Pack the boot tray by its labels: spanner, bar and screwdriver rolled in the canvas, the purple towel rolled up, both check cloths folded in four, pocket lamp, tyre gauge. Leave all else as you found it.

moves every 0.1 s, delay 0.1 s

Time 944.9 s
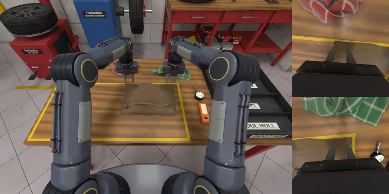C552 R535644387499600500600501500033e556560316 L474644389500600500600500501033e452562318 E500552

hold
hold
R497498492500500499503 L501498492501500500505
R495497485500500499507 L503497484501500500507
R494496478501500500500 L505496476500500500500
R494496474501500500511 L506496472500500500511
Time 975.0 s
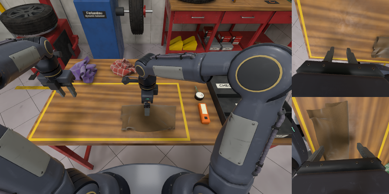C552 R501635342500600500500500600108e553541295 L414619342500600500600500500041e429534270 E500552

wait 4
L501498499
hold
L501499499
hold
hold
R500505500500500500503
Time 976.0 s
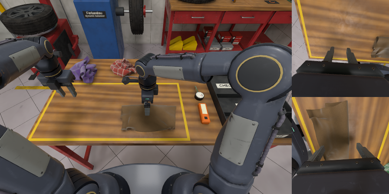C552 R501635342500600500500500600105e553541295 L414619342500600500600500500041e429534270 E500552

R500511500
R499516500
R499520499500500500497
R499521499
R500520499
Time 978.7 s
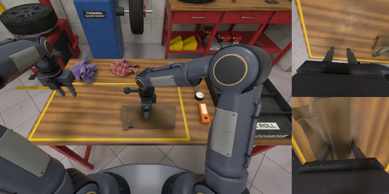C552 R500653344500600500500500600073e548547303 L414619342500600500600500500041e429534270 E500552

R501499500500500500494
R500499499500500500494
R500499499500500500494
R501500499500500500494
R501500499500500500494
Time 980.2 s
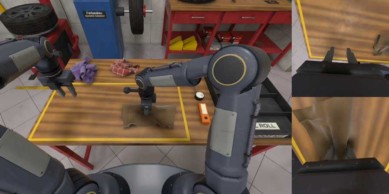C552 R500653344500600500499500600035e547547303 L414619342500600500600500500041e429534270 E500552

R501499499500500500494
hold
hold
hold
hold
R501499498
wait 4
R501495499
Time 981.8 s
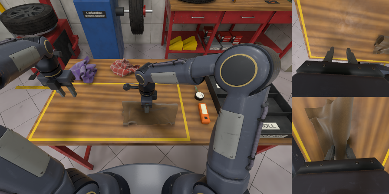C552 R500646344500600499499501600034e549545301 L414619342501600500600499500041e429534270 E500552

R503480499
R505481499
R508483498
R509485498
R512485498
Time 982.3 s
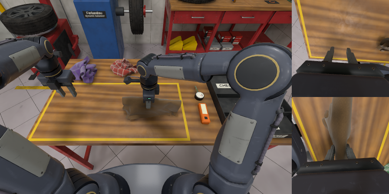C552 R503636344500600499499501600034e553542296 L414619342501600500600499500041e429534270 E500552

R513486498
R515487497
R516487497
R517487497
R517489498
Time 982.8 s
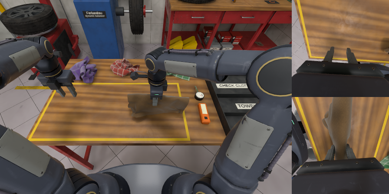C552 R510629343500600500499500600034e559539291 L414619342500600500600500500041e429534270 E500552

R518489498
R518489498
R517490498
R515491498
R511493499
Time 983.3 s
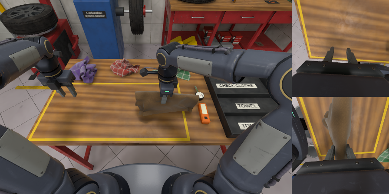C552 R520624342500600499499501600034e564538285 L414619342500600500600500500041e429534270 E500552

R507494499
hold
hold
hold
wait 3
R508499499
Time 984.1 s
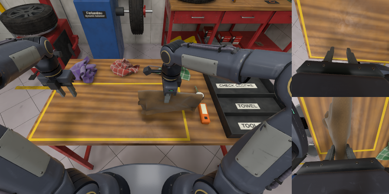C552 R522623342500600499499501600034e566537283 L414619342500600500600500500041e429534270 E500552

R517499499
R525498499
R531498499
R533498498
R532498498
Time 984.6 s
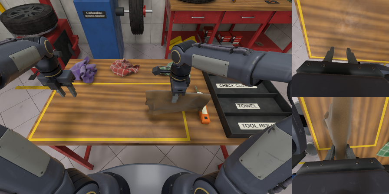C552 R532623342500600500499500600034e570537279 L414619342500600500600500500041e429534270 E500552

R531498499
R531498500
R532498500
R533498500
R533499500
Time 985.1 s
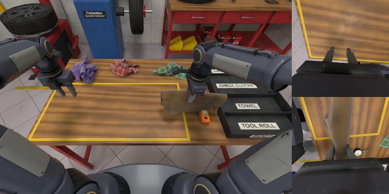C552 R550623342500600499499501600034e575536274 L414619342500600500600500500041e429534270 E500552

R533499500
R533498500
R533498500
R533498500
R533498500
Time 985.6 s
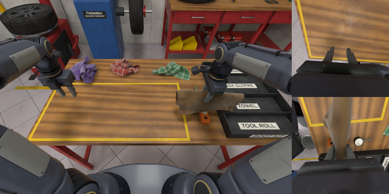C552 R568623343500600499499501600034e578536270 L414619342500600500600500500041e429534270 E500552

R533498499
R531498499
R532497499
R533497499
R533498500
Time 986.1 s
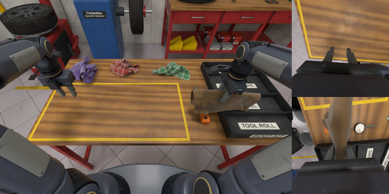C552 R586623343500600499499501600034e580537270 L414619342500600500600500500041e429534270 E500552

R532499500
R532499500
R532499500
R532498500
R532496500
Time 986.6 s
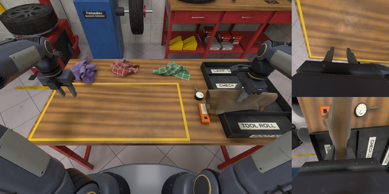C552 R604623344500600499499501600034e583539272 L414619342500600500600500500041e429534270 E500552

R531496500
R532497499
R532499499
R531501499
R529506500
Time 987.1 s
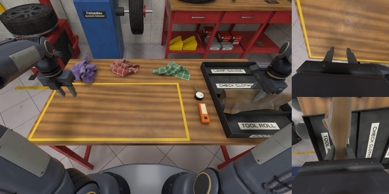C552 R622622344500600499499501600034e587542277 L414619342500600500600500500041e429534270 E500552

R526512500
R519515499
R512515497
R505512495
R501509494
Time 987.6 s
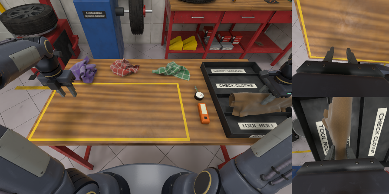C552 R634629344500600500499500600034e592547282 L414619342500600500600500500041e428534270 E500552

R499505492
R499503491
R499502489
R500503487
R500504485
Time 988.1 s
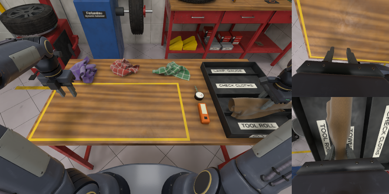C552 R635634340500600500499500600034e592547280 L414619342500600500600500500041e428534270 E500552

R499504485
R498504486
R498505485
R499506485
R499505486
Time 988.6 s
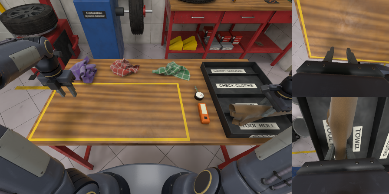C552 R634638332500600500500500600034e591545276 L414619342500600500600500500041e429534270 E500552

R499506487
R499506488
R499503492
hold
hold
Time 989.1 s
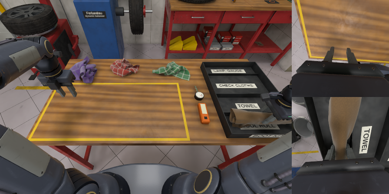C552 R634641326500600500499500600034e591543273 L414619342500600500600500500041e428534270 E500552

hold
hold
hold
R498498499
hold
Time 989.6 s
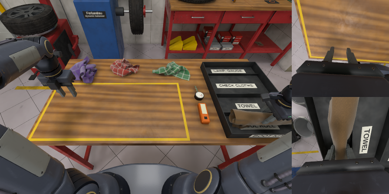C552 R634641326500600499499501600034e591544273 L414619342500600500600500500041e429534270 E500552

hold
hold
hold
R499502494
R499506490
R500507489
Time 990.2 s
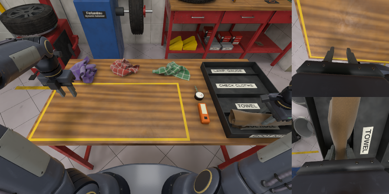C552 R634643324500600500499500600034e591543273 L414619342500600500600500500041e429534270 E500552

R500506491
R500504493
R500502494
hold
hold
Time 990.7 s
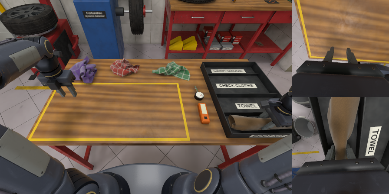C552 R634646321500600500499500600034e591543272 L414619342500600500600500500041e428534270 E500552

hold
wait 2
R500500499
R500501498
R499503498
R499503498
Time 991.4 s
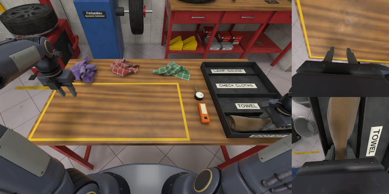C552 R634647321500600499499501600034e591543272 L414619342500600500600500500041e429534270 E500552

R499503498
R500503498
R500503498
R500503498
R499502498
